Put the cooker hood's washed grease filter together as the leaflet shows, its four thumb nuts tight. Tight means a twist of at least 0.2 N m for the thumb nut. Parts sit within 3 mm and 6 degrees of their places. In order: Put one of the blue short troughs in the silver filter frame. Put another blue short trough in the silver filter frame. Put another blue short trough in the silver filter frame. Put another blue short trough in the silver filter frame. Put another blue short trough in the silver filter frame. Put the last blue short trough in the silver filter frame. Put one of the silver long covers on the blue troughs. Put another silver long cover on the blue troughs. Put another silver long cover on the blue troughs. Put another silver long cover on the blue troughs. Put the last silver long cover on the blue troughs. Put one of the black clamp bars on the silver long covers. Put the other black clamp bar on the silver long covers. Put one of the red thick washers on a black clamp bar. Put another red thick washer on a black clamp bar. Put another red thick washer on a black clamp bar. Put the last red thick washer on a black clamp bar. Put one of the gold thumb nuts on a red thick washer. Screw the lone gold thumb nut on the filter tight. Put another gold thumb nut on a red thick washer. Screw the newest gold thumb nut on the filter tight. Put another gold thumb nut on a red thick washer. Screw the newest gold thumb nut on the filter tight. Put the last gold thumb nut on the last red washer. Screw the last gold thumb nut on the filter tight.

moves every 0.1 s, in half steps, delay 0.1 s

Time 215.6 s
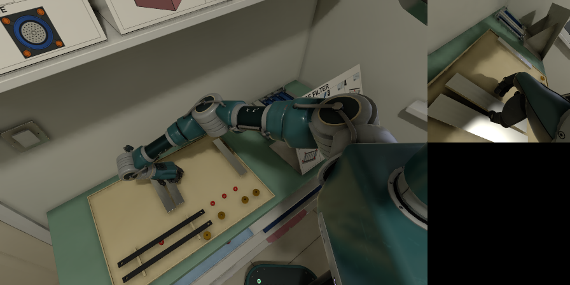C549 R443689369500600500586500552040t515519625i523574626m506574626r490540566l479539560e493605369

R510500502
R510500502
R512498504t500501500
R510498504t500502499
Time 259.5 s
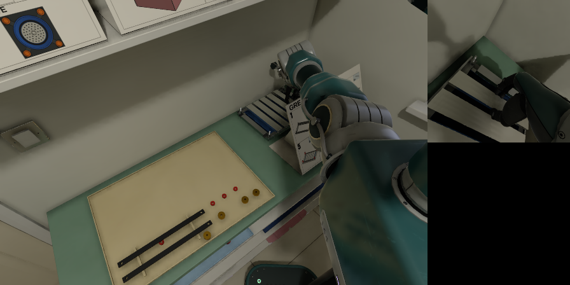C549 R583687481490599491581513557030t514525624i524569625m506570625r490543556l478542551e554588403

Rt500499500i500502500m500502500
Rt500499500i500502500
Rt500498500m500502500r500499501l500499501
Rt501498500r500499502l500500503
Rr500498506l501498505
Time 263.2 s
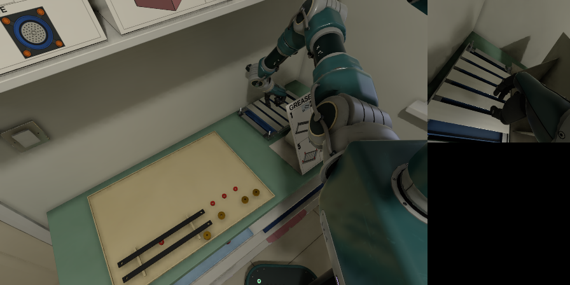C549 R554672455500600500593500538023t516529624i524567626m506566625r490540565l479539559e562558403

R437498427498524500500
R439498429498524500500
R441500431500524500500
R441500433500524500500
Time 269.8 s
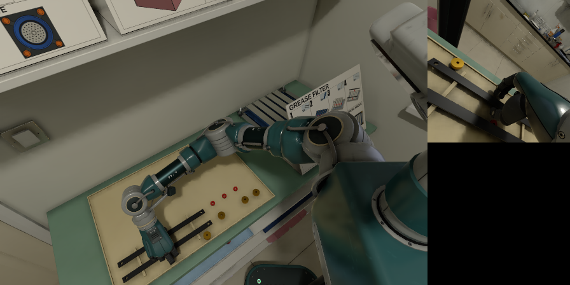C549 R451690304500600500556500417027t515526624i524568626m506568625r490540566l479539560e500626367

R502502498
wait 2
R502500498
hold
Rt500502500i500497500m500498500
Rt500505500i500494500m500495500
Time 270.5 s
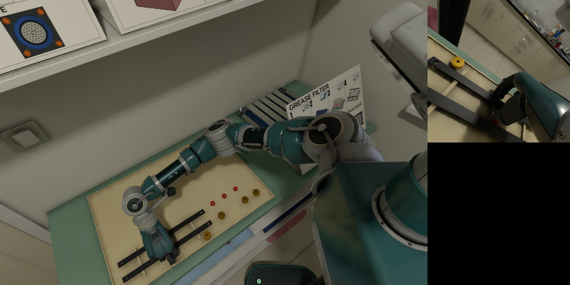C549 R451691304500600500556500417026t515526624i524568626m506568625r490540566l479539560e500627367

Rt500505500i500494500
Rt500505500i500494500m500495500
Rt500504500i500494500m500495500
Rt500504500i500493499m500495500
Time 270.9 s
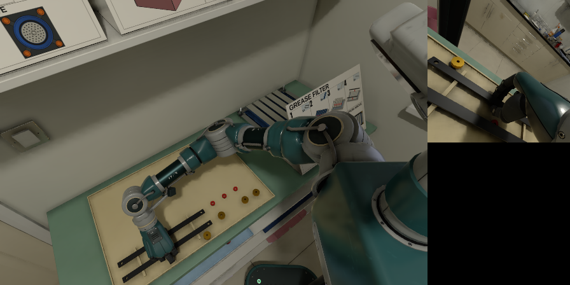C549 R451691304500600500556500417015t515532624i524561626m506562625r490540566l479539560e500627367

Rt500499500i500499499m500495500
Rt500505498i499496498m500499499
Rt501515495i498493497m500496497r500500498l500500498
Rt502523492i498489497m500493496r500500497l501500497
Rt503524491i498488496m499491495
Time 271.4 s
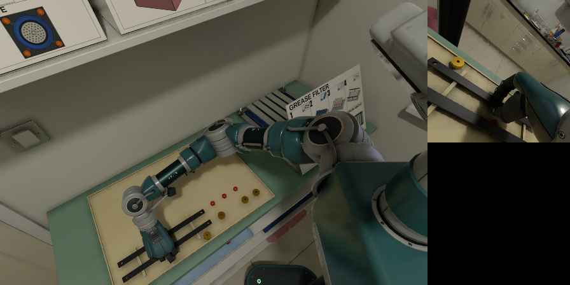C549 R451691304500600500556500417012t515532624i524559625m506559625r490540566l479539560e500627367

Rt503522492r500500497l501501497
Rm499490496r500500497
R502498498l500500498
R502486498m500491496r500500497l500500498
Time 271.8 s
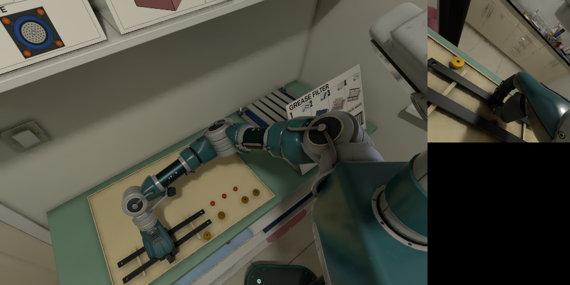C549 R451691304500600500556500417010t515533624i524558626m506559625r490540562l479540556e500627367

R502472502
R506458516r500501497l500501498
R509450534
R511448548r500501498l500501498
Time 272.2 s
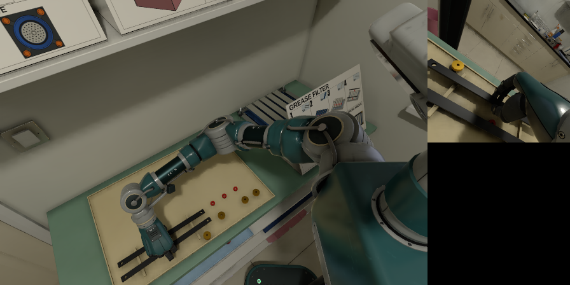C549 R452686306500600500556500417010t515533624i524558626m506559625r490541559l479540553e500625369

R513454554
R519466560
R521476564r500501499l500501499
R525486568500500500500
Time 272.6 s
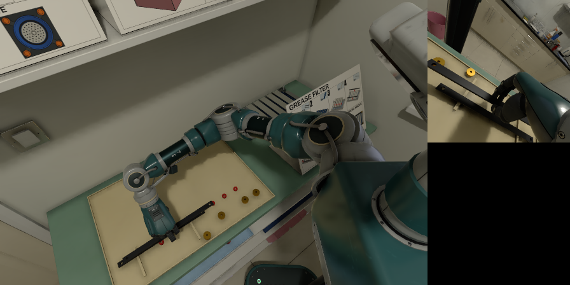C549 R454677317500600500556500417010t515533624i524558626m506559625r490541557l478541552e505619378

R527494570
R529496570500500500500
R529496570
R529498570
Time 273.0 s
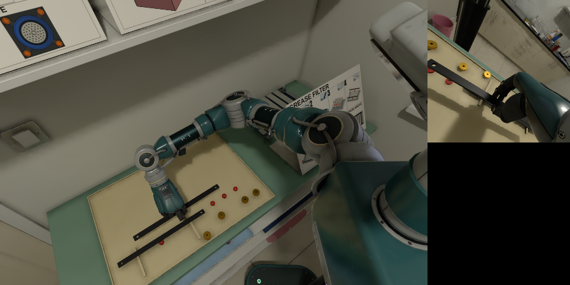C549 R460675332499600500556500417010t515533624i524558626m506559625r490542556l478542551e514615387

R529498570
R529498570500500500500
R529498570
R527496570
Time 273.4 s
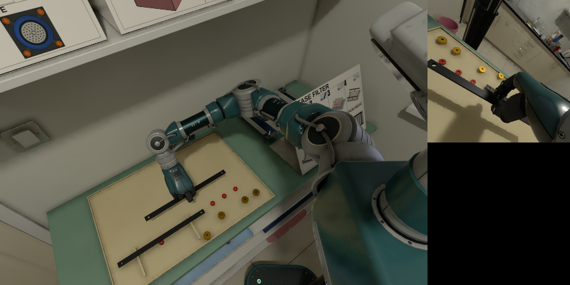C549 R466675348499600499556500417010t515533624i524558626m506559625r490542556l478542551e523610393

R527496570
R527498570
R529498570
R531498567500498500500
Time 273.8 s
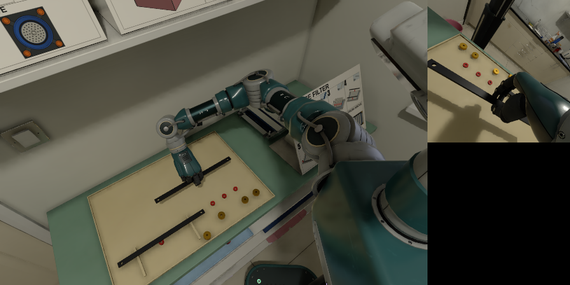C549 R471675363499600499556500417010t515533624i524558626m506559625r490542556l478542551e530605398

R531498567
R535498565
R541498563500500502500
R549498553
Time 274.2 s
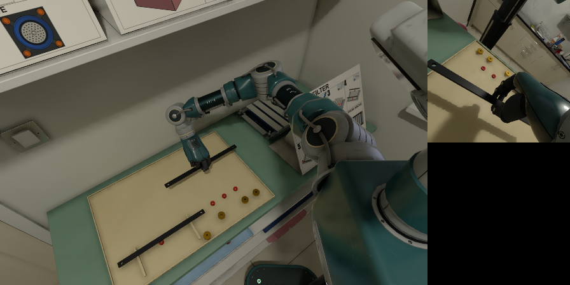C549 R478675378499600499557500418010t515533624i524558626m506559625r490542556l478542551e537600400

R557498545
R563496539
R567496539
R569498539
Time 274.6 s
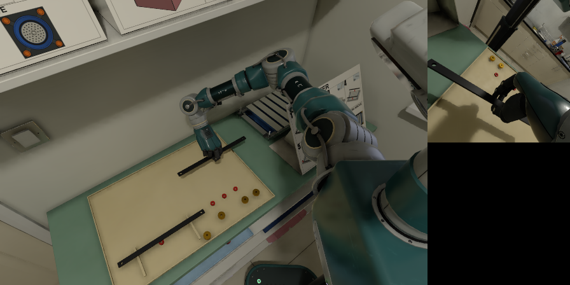C549 R489674389498600499556500417010t515533624i524558626m506559625r490542556l478542551e545592403

R567498539
R565498541
R567500541
R565500541
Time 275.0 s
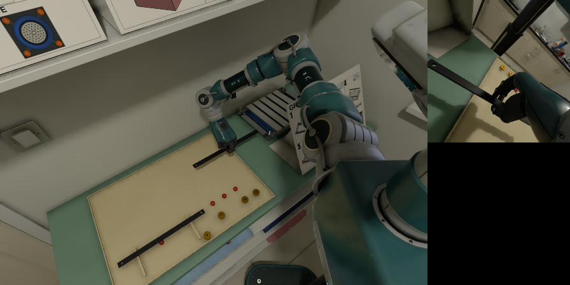C549 R503674397498600499557500418010t515533624i524558626m506559625r490542556l478542551e553582404

R565500539
R565500541
R567500541
R565500539
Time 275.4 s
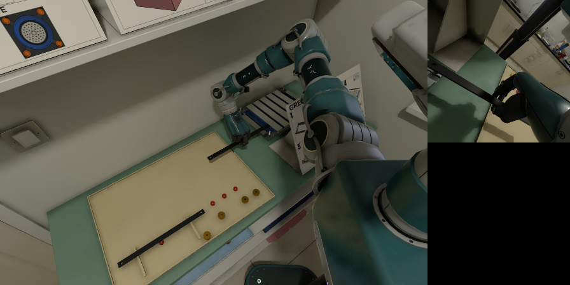C549 R517675407498600499556500417010t515533624i524558626m506559625r490542556l478542551e557574404

R565500537
R563498539
R565496539
R565496541
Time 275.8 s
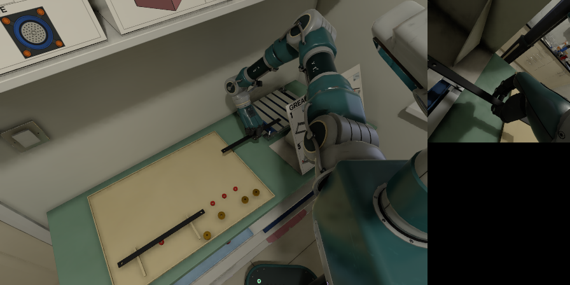C549 R530675415498600499557500418010t515533624i524558626m506559625r490542556l478542551e560568403

R565498541e510500500
R565498543
R565500543
R565498541
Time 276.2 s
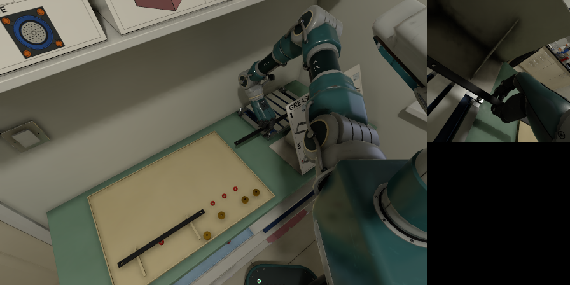C549 R544675425498600498557500417010t515533624i524558626m506559625r490542556l478542551e562566402

R561496541
R563496539
R565498537t504522492r500501499
R565502535
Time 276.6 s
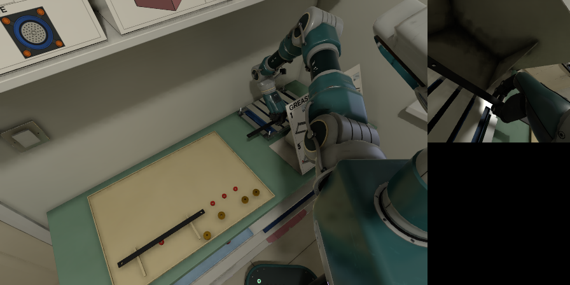C549 R558675434498600499556500417010t515533624i524558626m506559625r490542556l478542551e562566402

R565506535
R565508535
R563512533
R548510525
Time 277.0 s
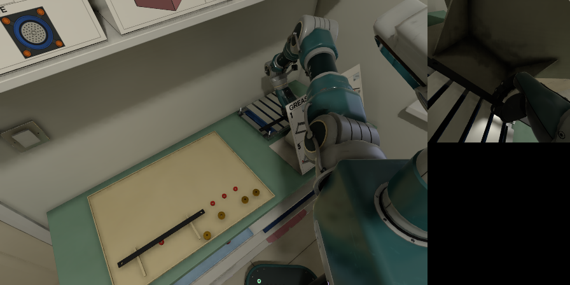C549 R572676442498600498556500417010t516533624i524559626m506559625r490543555l478542551e561571403

R532506515
R516502506
hold
hold
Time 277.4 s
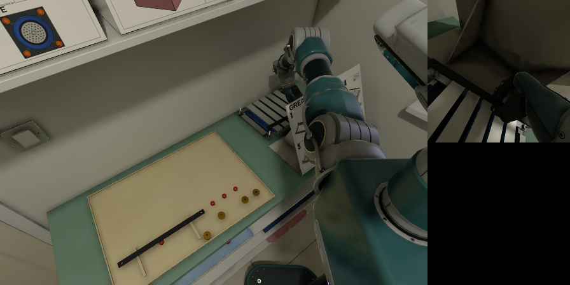C549 R579678446498600498557500418010t516533624i524559626m506559625r490543555l478542551e559577404

hold
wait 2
R498496496
hold
R498496496
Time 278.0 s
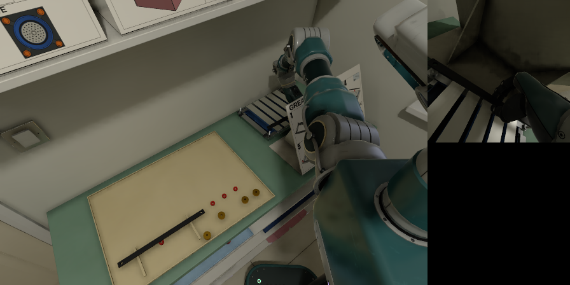C549 R579678446498600499557500418010t516533624i524559626m506559625r490543555l478542551e559577404

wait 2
R500502496
R500504494502498498500
R500506494502498496500
R500504496502498498500
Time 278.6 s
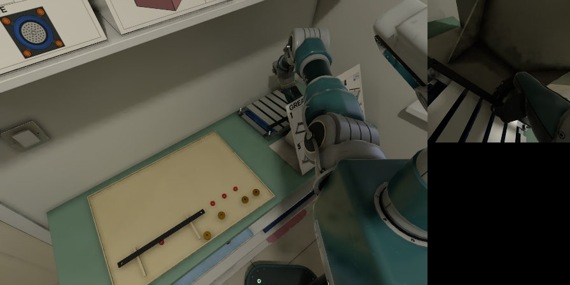C549 R579679446499600499557500418010t516533624i524559626m506559625r490543555l478542551e559577404

R500504496
hold
hold
hold
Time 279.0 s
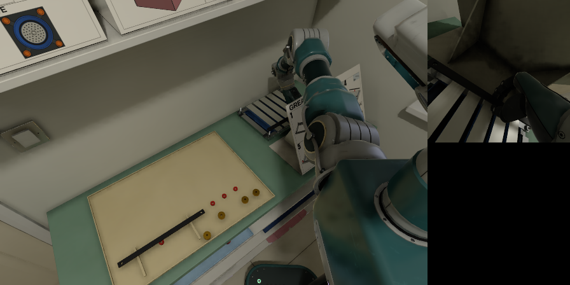C549 R579680446500600500558500418010t516533624i524559626m506559625r490543555l478542551e559577404

R502496496
R502498498
hold
R500502496
R500502496
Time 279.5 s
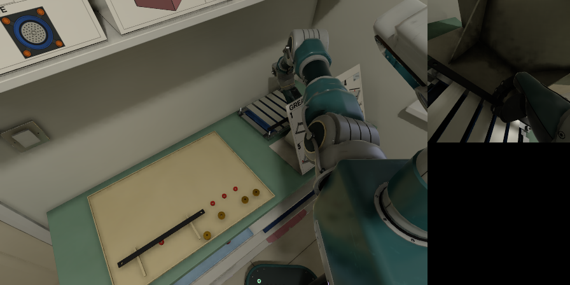C549 R580680447500600500558500418010t516533624i524559626m506559625r490543555l478542551e559578404

R498502496
R498500496
hold
hold
R500498494502498498500t502522492
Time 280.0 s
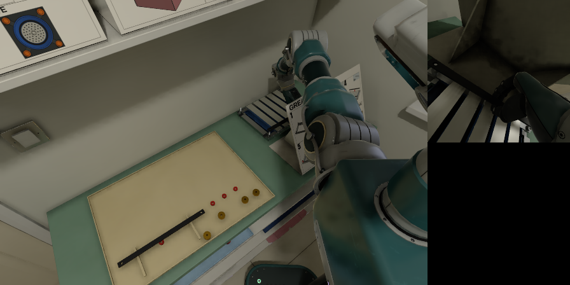C549 R580681447500600500558500418010t516533624i524559626m506559625r490543555l478542551e559578404

R500500494
R498502494
R500504496
R500504496
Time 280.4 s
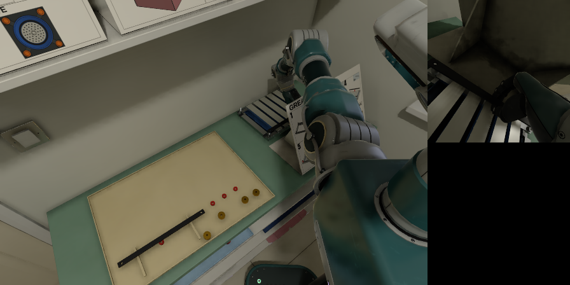C549 R580681446500600501558500419010t516533624i524559626m506559625r490543555l478542551e559578404

R500502496
R498502498
R500502498
R500502496
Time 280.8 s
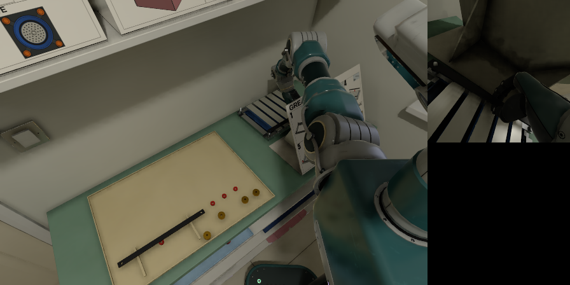C549 R580683446500600500558500419010t516533624i524559626m506559625r490543555l478542551e558579404

hold
hold
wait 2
R498498498502500498500
R496500496
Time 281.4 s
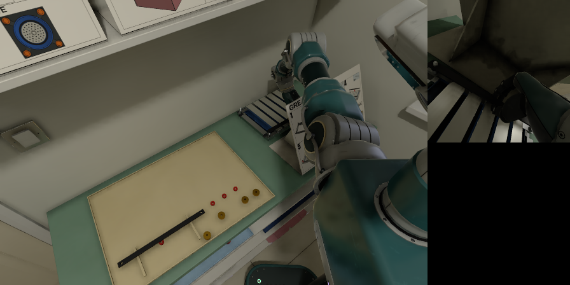C549 R580683446501600501558500419010t516533624i524559626m506559625r490543555l478542551e558580404

hold
R500500496
hold
hold
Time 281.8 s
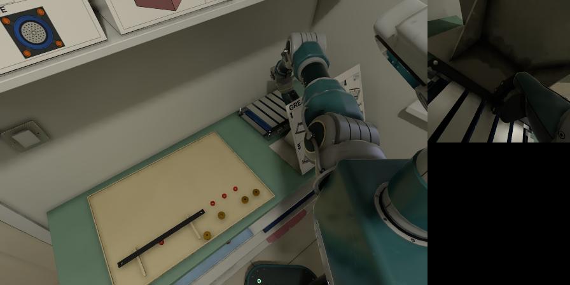C549 R579684446501600501558500419010t516533624i524559626m506559625r490543555l478542551e558580404

hold
R500498496
R500500496
R498502496
R498504496
R498504496
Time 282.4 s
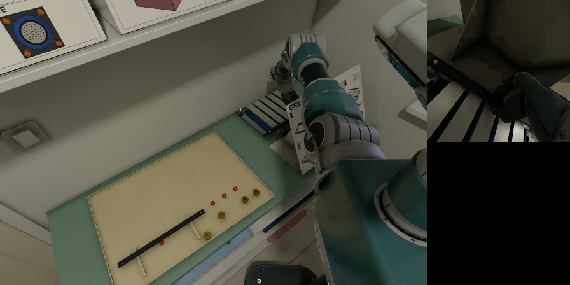C549 R579684446501600501558500419010t516533624i524559626m506559625r490543555l478542551e558581404

R500504496500500498500
R500502496
hold
R498498496
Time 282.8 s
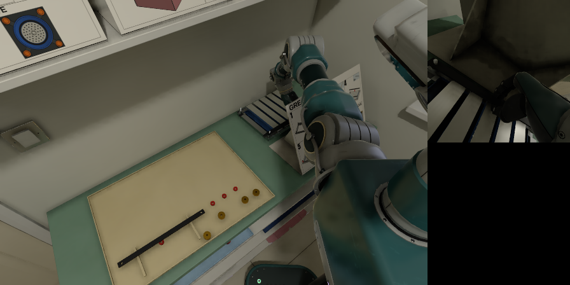C549 R579685446502600501558500419010t516533624i524559626m506559625r490543555l478542551e557582404

hold
hold
R500498496
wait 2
Rt501511497i499494498m500495498
Rt500501500i500499500m500499500
Rt500499500i500501500m500501500
Rt500499500i500502500m500502500
Rt500498500i500502500m500502500
Rt500497500i500502500m500502500
